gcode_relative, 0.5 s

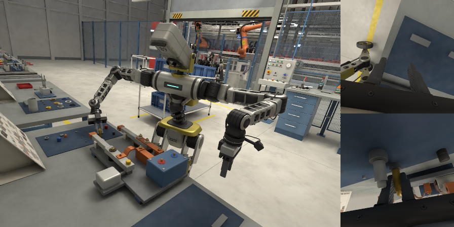R 308 -373 35, 38 67 -64, -87 50 1, 15. L 389 413 167, 0 0 -100, 100 -9 0, 45. Base. Camera 1031 489 588, -83 -44 -34, -50 86 10

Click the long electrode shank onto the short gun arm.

T1 G91 G1 X-0.6 Y8.1 Z49.7 A-8.9 B6.2 C-9.2 S0.0
